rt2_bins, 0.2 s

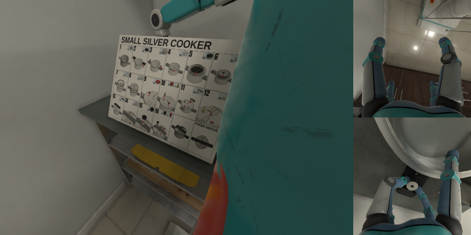R 496 -598 94, 0 -1 -100, 33 95 -1, 18, tips 0 -15 122, 84 0 118, 0 16 122, -85 0 118. L 300 297 167, 0 0 -100, -50 -87 0, 126, tips 0 73 123, 73 0 123, 0 -73 123, -73 0 123. Base. Head -60 38. Camera 120 -75 290, 39 -68 -62, -87 -50 0

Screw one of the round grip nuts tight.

0 128 128 129 128 128 128 249 128 123 131 128 128 128 128 136 133 128 128 128 128 128 128 128 128 128 0 128 128 128 128 128 128 128 128 128 128 128 128 128 128 128 128 128
